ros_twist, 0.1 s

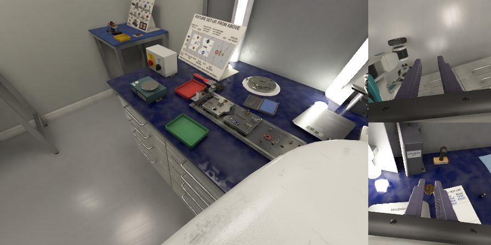R 95 -900 119, -17 -76 -63, -98 22 0, 21. L 351 238 179, 0 0 -100, 100 -3 0, 35. Base. Head -34 46. Camera 136 -46 485, 58 -39 -72, -57 -82 0

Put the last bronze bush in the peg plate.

right_twist: {linear: {x: 0.161, y: 0.115, z: 0.031}, angular: {x: 0.00, y: -0.02, z: 0.26}}
right_gripper: {position: 0.016}
left_twist: {linear: {x: 0.000, y: 0.000, z: 0.000}, angular: {x: 0.00, y: 0.00, z: 0.00}}
left_gripper: {position: 0.035}
cmd_vel: {linear: {x: 0.000, y: 0.000}, angular: {z: 0.00}}
head: {pan: 0.00, tilt: 0.00}
